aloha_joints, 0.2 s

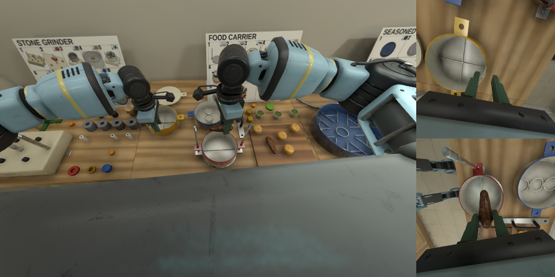R joints 102 29 -85 107 90 -94 -19, 419 -92 153, -12 1 -99, 99 12 -12, 31. L joints 102 35 -95 97 82 -81 -30, 500 167 83, 0 0 -100, -100 4 0, 27. Torso joints 454. Base. Head -6 60. Camera 151 -7 552, 49 -5 -87, -10 -99 0
[1.783, 0.618, -1.665, 1.684, 1.429, -1.406, -0.528, 0.25, 1.779, 0.505, -1.484, 1.871, 1.565, -1.642, -0.324, 0.28, 0.454, 0.000, 0.000, 0.000, -0.101, 1.051]

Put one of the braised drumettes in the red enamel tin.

[1.785, 0.619, -1.664, 1.686, 1.429, -1.407, -0.527, 0.25, 1.738, 0.505, -1.540, 1.858, 1.502, -1.578, -0.337, 0.24, 0.454, 0.000, 0.000, 0.000, -0.099, 1.050]
